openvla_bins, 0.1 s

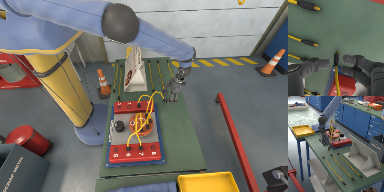R 164 11 985, -27 61 75, 24 80 -56, 28, tips 0 -26 159, 15 24 160, -15 24 160. Base. Camera 808, -1 -66 -75

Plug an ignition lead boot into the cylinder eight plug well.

125 133 132 129 131 129 46 128 128 128 128 128 128 128 128 128 128 128 128
